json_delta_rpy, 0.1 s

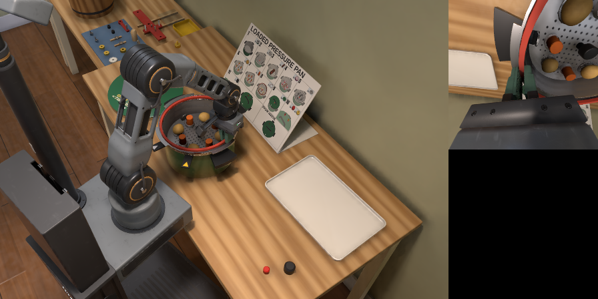R 427 -17 181, 1 -5 -100, -8 100 -5, 8. Base. Camera -262 -660 1254, 46 44 -77, 69 -73 0

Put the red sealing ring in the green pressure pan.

{"arm": {"position": {"x": 0.2, "y": 0.7, "z": -2.4}, "rotation": {"roll": 0.7, "pitch": 0.1, "yaw": -0.1}, "grip": 0.00}}
